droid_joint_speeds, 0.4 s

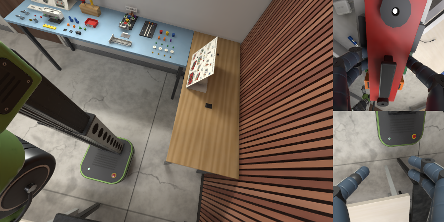R joints 7 -55 132 -32 -75 -92, 118 -259 166, -4 16 -99, -3 99 16, 62, tips 0 -40 145, 12 39 146, -12 39 146. L joints -12 59 85 23 -108 159, 696 53 627, -1 0 -100, 68 -74 0, 45, tips 0 32 145, 12 -29 146, -12 -32 147. Torso joints 838. Base. Camera 24 485 1069, -41 0 -91, -23 97 11

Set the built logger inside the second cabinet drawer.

[0.00, 0.02, 0.00, 0.00, -0.02, -0.01, 0.51, 0.000, 0.000, 0.000, 0.000, 0.000, 0.000, 0.000, 0.000, 0.000, 0.00, 0.01, -0.03, 0.00, 0.02, -0.01, 0.76, 0.000, 0.000, 0.000, 0.000, 0.000, 0.000, 0.000, 0.000, 0.000, 0.000, -0.001, 0.000, 0.000]
